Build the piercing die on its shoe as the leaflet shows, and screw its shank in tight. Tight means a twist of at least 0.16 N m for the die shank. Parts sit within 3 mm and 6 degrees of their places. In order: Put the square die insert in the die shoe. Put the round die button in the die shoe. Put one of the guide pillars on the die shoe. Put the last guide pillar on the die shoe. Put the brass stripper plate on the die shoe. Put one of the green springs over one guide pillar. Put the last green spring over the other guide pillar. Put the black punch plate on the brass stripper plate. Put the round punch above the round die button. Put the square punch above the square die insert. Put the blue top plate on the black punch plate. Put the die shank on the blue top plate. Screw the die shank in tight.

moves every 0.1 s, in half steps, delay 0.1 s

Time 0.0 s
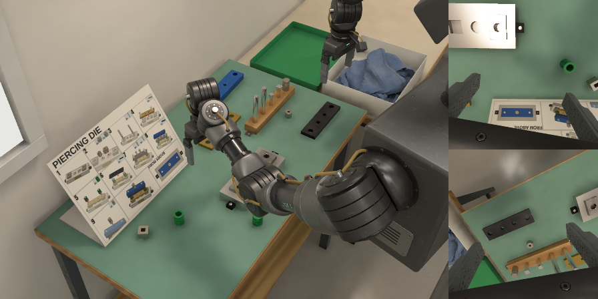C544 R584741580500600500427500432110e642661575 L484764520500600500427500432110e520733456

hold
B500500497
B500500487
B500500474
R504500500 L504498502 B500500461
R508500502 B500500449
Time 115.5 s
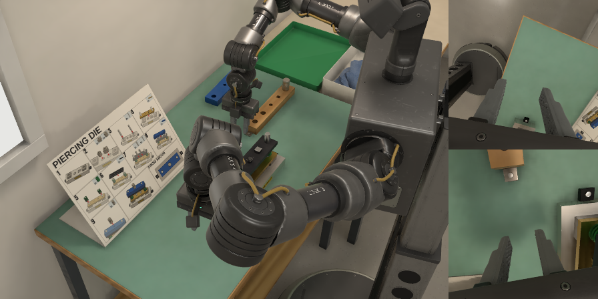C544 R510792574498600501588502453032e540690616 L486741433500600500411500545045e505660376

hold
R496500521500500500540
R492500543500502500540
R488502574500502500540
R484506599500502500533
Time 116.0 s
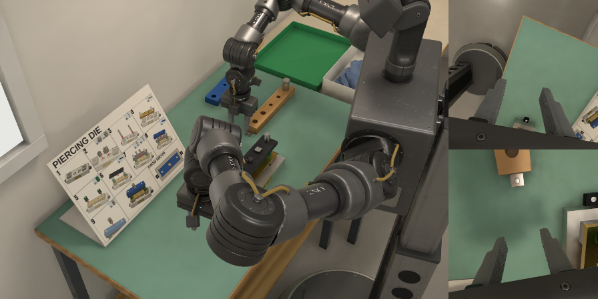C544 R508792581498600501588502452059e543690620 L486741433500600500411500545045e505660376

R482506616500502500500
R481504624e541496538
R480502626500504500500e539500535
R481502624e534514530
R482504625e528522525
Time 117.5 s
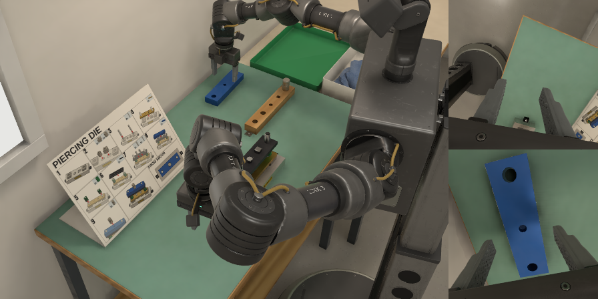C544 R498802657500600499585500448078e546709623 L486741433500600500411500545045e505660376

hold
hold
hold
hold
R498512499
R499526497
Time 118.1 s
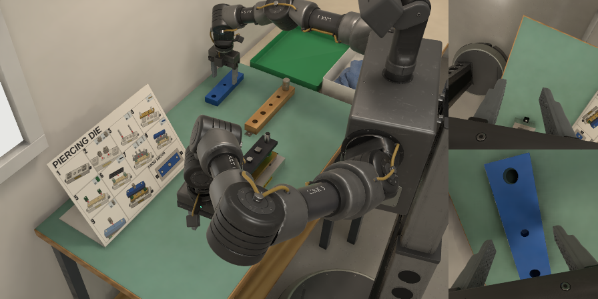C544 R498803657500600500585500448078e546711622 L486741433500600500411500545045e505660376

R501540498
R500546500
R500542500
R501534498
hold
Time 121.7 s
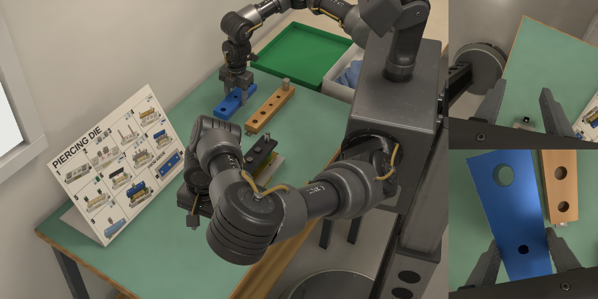C544 R508788604499600501584501445056e556694631 L486741433500600500411500545045e505660376

R521462385e454460457
R519460385e451456451
R521458385498500499500e451460446
R522456384498502499500e450454439
R525458383e447446427
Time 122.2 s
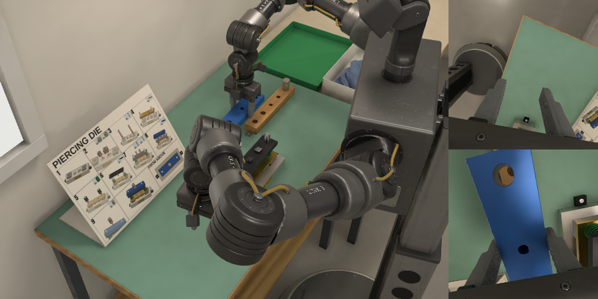C544 R513779577499600501583501444056e545685620 L485741433500600500411500545045e505660376

R525460383e446450420
R524458385e449462419
R523462386e452470416
R523470391e456476413
R519486407e462490423
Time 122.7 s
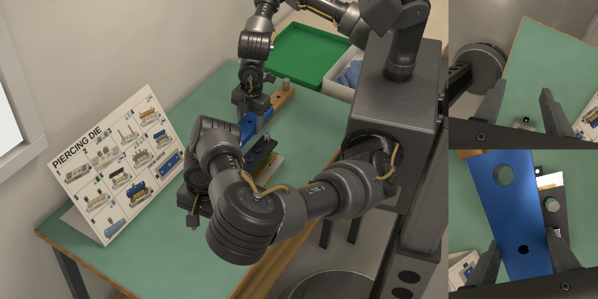C544 R518771550499600501582501443056e533676601 L486741433500600500411500545045e505660376

R514500431e471502441
R509518460e478516462
R502530483e485526481
R499526497500502500500e492522494
R501516503e496514498
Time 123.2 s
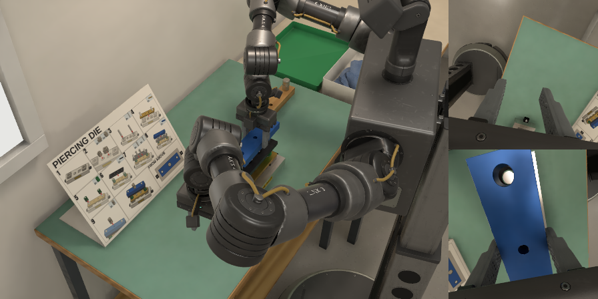C544 R520774538500600500583500444056e527680592 L486741433500600500411500545045e505660376

Re500502500
hold
hold
R500498500
R498500499497498501500
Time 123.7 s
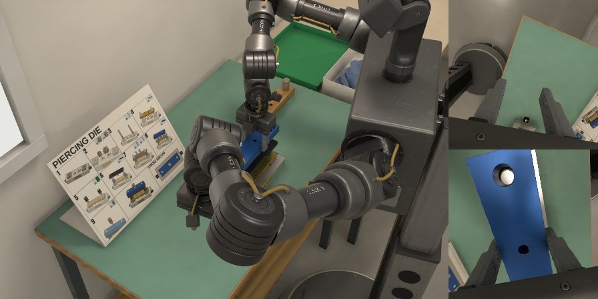C544 R520776538500600501582501443056e527681592 L486741433500600500411500545045e505660376

R498504499
R500506500
R501508498
R501508498
R501506498
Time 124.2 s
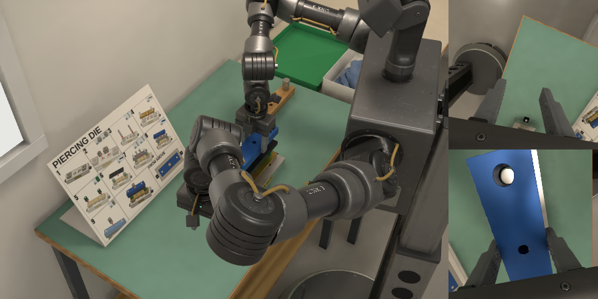C544 R520778538500600499583500443056e527683593 L486741433500600500411500545045e505660376

hold
hold
hold
R502508501
R502520501
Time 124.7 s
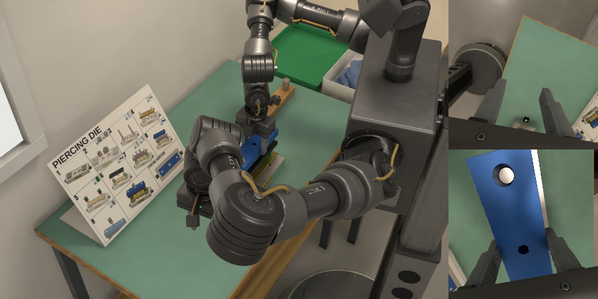C544 R520779538499600499583500444056e527684593 L486741433500600500411500545045e505660376

R504526502
R502522501502500501500
R502516501
R502514501
R502506501500500500500
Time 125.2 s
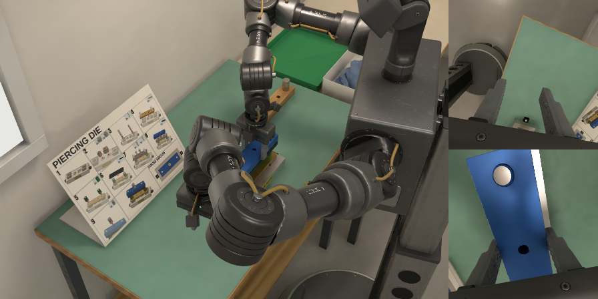C544 R520786538499600500582501443056e525689592 L486741433500600500411500545045e505660376

hold
hold
R502502501500500500515
R502502501500500500512
hold
hold
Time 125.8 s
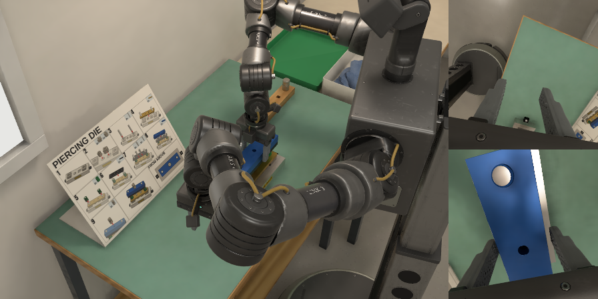C544 R520786538500600500582500443068e526690592 L486741433500600500411500545045e505660376

R500490500e500484496
R500472500
R502454505500494500500
R505442518500484500500
R508440538500468500500
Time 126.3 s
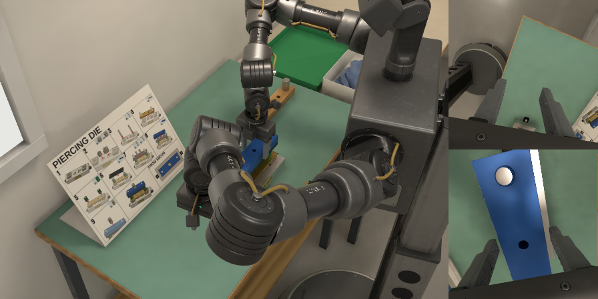C544 R520781539500600500584500445068e527683594 L486741433500600500411500545045e505660376

R512440557500450500500
R515446577500436500500
R519450588500428500500
R524458595500426500500e572462585
R529466599500426500500e579470584
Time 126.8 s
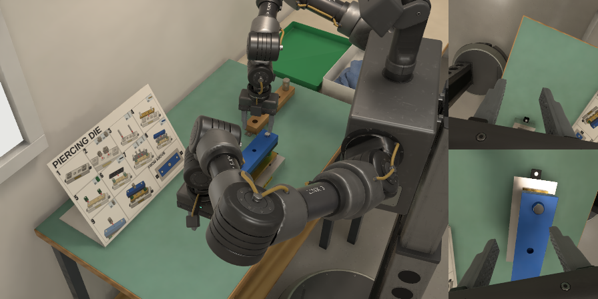C544 R523767554499600499599501488068e540672611 L486741433500600500411500545045e505660376

R536478603501426498500
R540490607501424498500
R542500613502424501500
R543504615502424501500
R543504615500424500500e609516577
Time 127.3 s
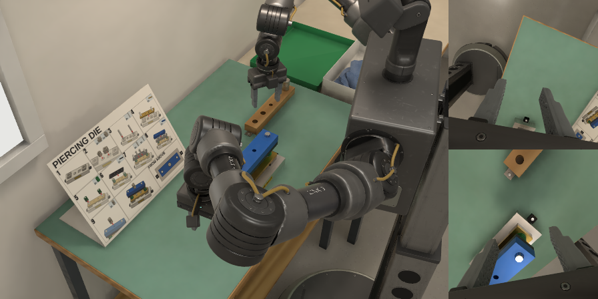C544 R532764580499600499588501547068e562672631 L486741433500600500411500545045e505660376

R549504613501426498500e612516567
R547506613502426501500e616522560
R547508613502424501500e613528552
R541512610502424501500e607530542
R538518608500424500500e596532532
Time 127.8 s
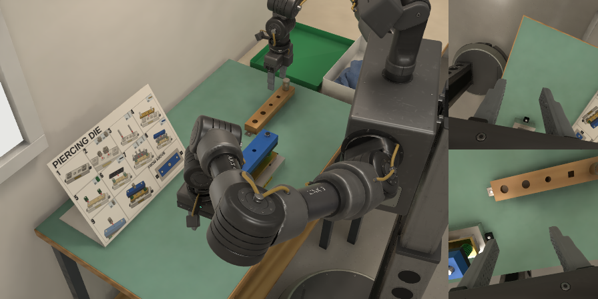C544 R543765606500600499545501589068e589678645 L486741433500600500411500545045e505660376

R536530603500424500500
R533538599502424501500
R532552592503424499500
R529566586503424499500
R524578581502426501500
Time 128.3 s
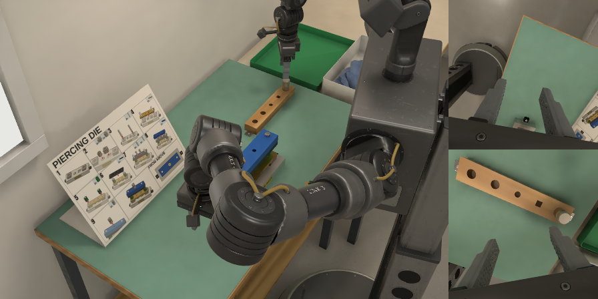C544 R551774630500600499484501599068e606688650 L486741433500600500411500545045e505660376

R519584579502426501500
R514582570502434501500
R507570553500450500500
R504564533500470500500e496538503
R499560515501486503500
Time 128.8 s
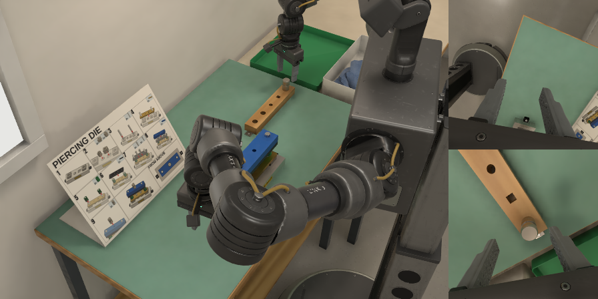C544 R555793646501600499438501579068e608696650 L486741433500600500411500545045e505660376

R500556504
R498546499
R500532500500500500500
R498516499
hold
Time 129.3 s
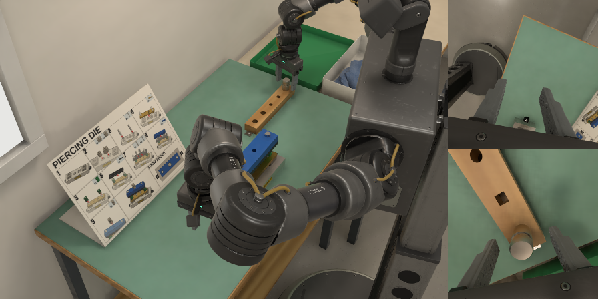C544 R555804647500600500435501576068e606701650 L486741433500600500411500545045e505660376

hold
hold
R502500501500500500460
R500500500500500500460
R500500500500500500460
R500500500500500500463
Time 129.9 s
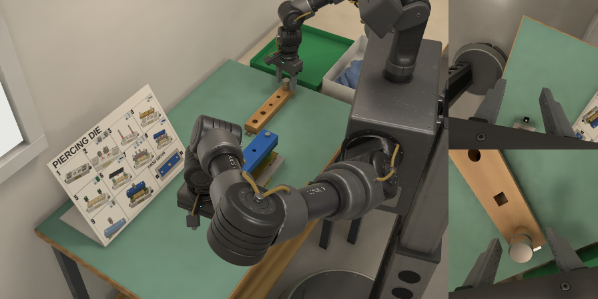C544 R555804647500600500435501576045e606701650 L486741433500600500411500545045e505660376

hold
hold
R500496500
R503480499
R501460494500498500500
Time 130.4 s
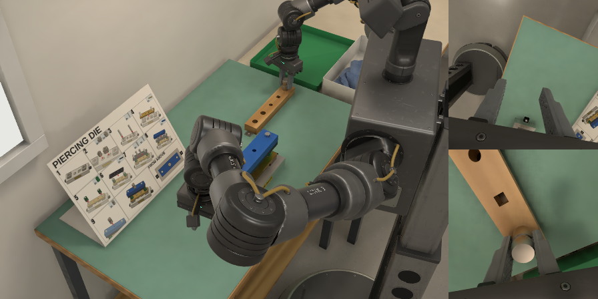C544 R555804647500600500435501576026e606700650 L486741433500600500411500545045e505660376

R495448473500488500500
R486448446500474500500
R475450416500458500500
R466454398500448500500
R464456388500444500500e433470491
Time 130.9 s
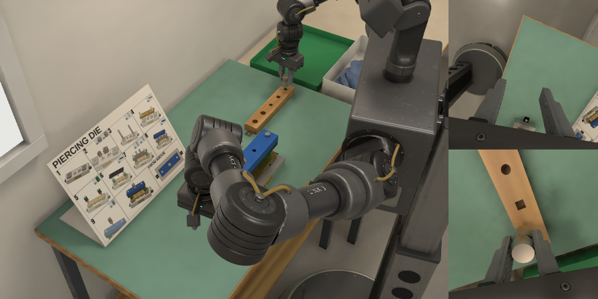C544 R552792636500600500422500563026e604696650 L486741433500600500411500545045e505660376

R463452386500442500500
R463450386500442500500
R465454386498440499500
R464456388498440499500e402464464
R464456388498438499500
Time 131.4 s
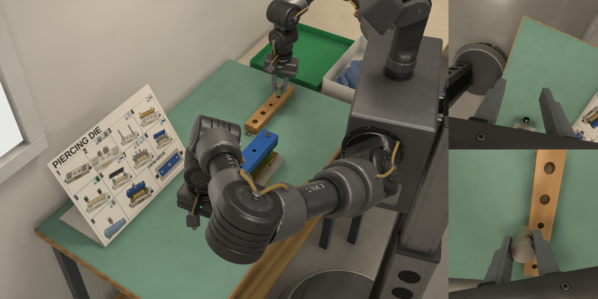C544 R544782610500600500402500520026e583689645 L486741433500600500411500545045e504659376

R464456388500436500500
R465456386500434500500e394458439
R463460386500432500500e391442423
R460462386500430500500e396440413
R459468384498432499500e400450405
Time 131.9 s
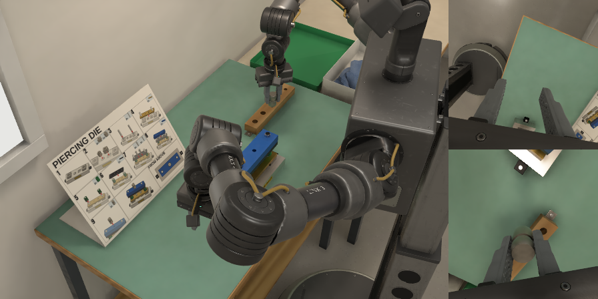C544 R535772583500600501406500466026e557677630 L486741433500600500411500545045e505660376

R459474379498434499500e406470402
R459482379500440500500e410480397
R459492379500444500500e416490391
R459502379500448500500e423498390
R463508386498454499500e432506395
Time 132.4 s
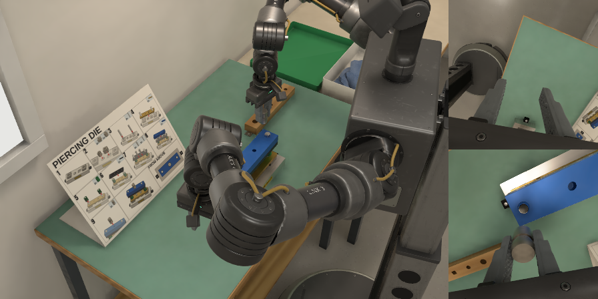C544 R525768555500600501435501424026e536672605 L486741433500600500411500545045e505660376

R469512404498464499500e450510412
R476512432499474502500
R487520464499486502500
R495524488
R500520500
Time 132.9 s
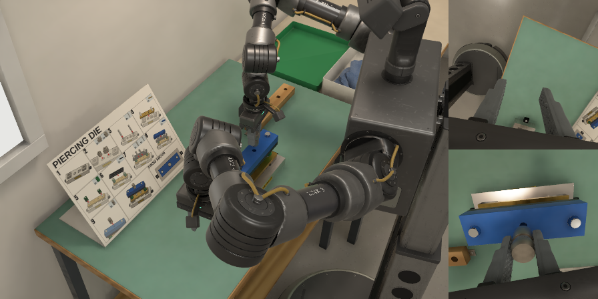C544 R519772537500600500455501411026e528676591 L486741433500600500411500545045e505660376

R501510503
hold
hold
hold
R504500502
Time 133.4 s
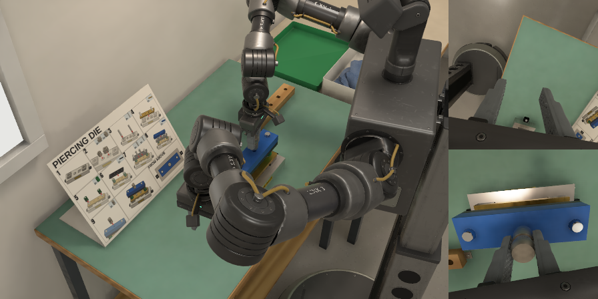C544 R519774537500600500454500411026e527677591 L486741433500600500411500545045e505660376

R504504504500498500500
R504508504
R501508503
R500508500
R500508500
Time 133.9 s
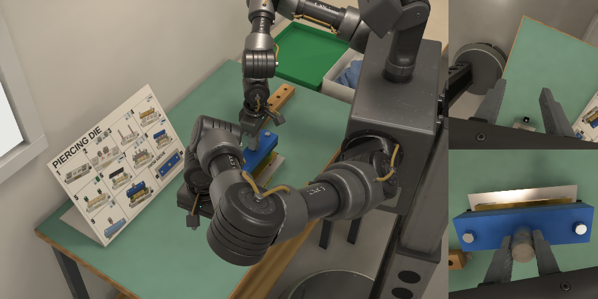C544 R519775538500600500455500411026e527678591 L486741433500600500411500545045e505660376

hold
R502504501
hold
hold
R502504501500544500500
R502506501501590498500
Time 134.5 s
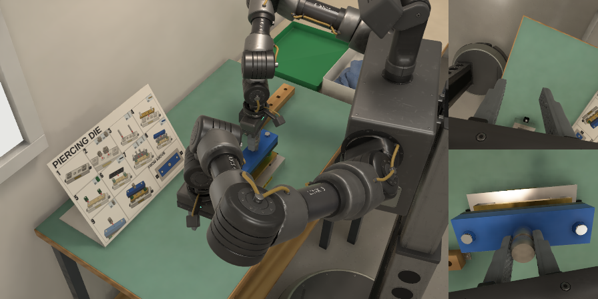C544 R519776538500600500454500411026e527679592 L486741433500600500411500545045e505660376

R502506501501618498500
R502506501500622500500e497514501
R502506501501624498500e497512501
R502506501501624498500e499512502
R504506502500622500500e498516504
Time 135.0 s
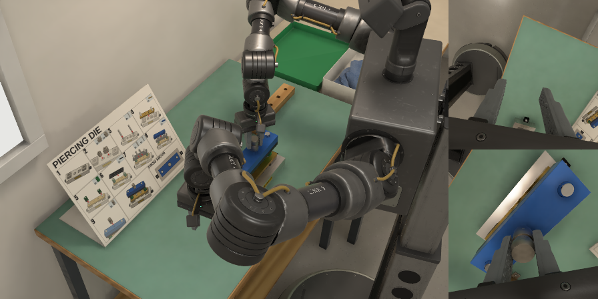C544 R519776538500600500401500485026e527681592 L486741433500600500411500545045e505660376

R502506501500622500500e499508502
R502506501500624500500e500490496
R502504501500624500500e502490496
R502504501500622500500
R502504501498622499500
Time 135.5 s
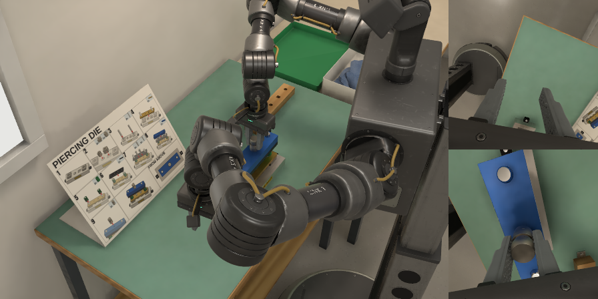C544 R519776538500600500434500575026e527680592 L486741433500600500411500545045e505660376

R502504501498624499500e498512504
R503504499500624500500e497510501
R503504499500622500500e499510502
R503504499500622500500e500492496
R500504500498622499500e500486496
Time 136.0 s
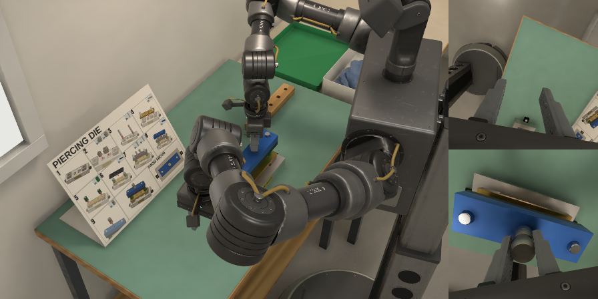C544 R519776538500600500527500596026e527682593 L486741433500600500411500545045e505660376

R500504500500624500500e499492497
R500504500500622500500e499508502
R500504500500622500500e500514504
R500504500500622500500e498514504
R500504500500624500500e498514504
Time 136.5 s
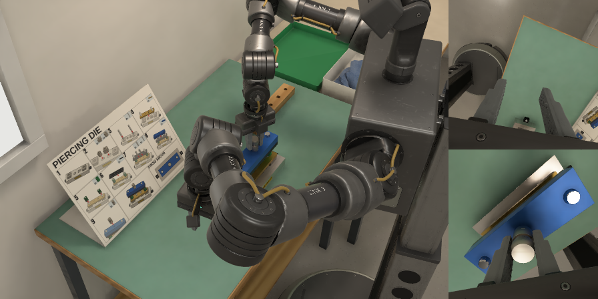C544 R519776538500600500596500529026e527682592 L486741433500600500411500545045e505660376

R500504500500622500500e498492495
R502504501500622500500e499486493
R502504501500622500500e500492496
R501504503500624500500e500508500
R501504503500622500500e499512502
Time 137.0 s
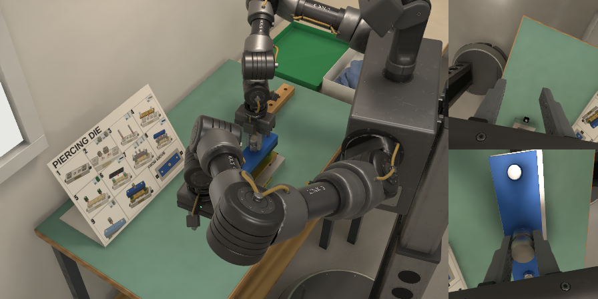C544 R519776538500600500576500435026e527680592 L486741433500600500411500545045e505660376

R501504503500614500500e499514502
R502504501500578500500
R502504501500536500500
hold
hold
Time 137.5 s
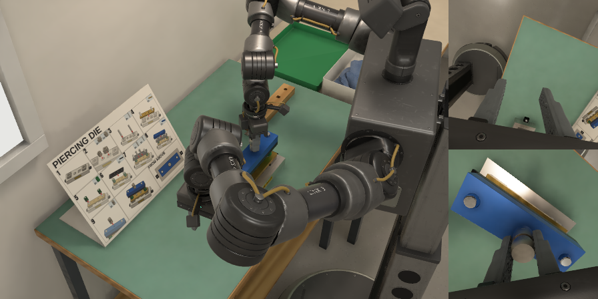C544 R519776538500600500522500402026e527682592 L486741433500600500411500545045e505660376

R502504501500500500515
R502504501500500500512
hold
hold
R500500500500492500500
R500500500500454500500
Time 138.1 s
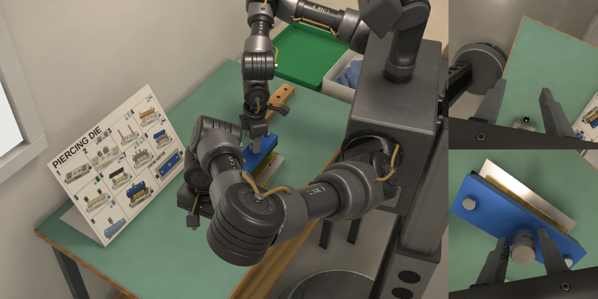C544 R519777538500600500522500402038e527682592 L486741433500600500411500545045e505660376

R502500501500410500500
R502498501500382500500e500486496
R502498501500376500500e501484494
R500498500500374500500e501484494
R502500501500374500500e502490496
